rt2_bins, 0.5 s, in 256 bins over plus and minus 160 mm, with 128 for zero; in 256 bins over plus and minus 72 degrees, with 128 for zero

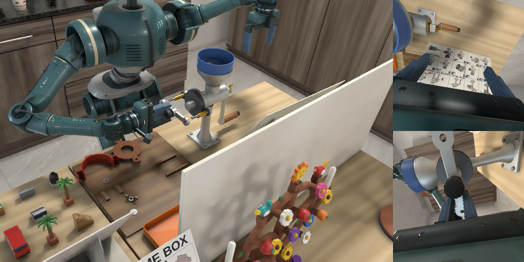R 380 -90 974, -1 100 -3, 0 -3 -100, 17. L 440 264 1150, 0 0 -100, 0 100 0, 110. Base. Camera 1192 -697 1682, -58 54 -62, 64 77 7

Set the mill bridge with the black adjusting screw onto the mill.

0 128 138 128 129 128 128 255 128 128 128 128 128 128 0 128 128 128
